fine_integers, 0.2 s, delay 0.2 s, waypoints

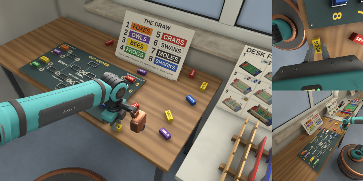R 402 26 828, 0 0 -100, 96 28 0, 23. Camera 108 -400 1556, 49 51 -71, 72 -69 0
40234,2646,82763,-18784,-25182,95,2273

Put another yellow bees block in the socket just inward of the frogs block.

40113,8724,86743,-14213,-28038,44,0
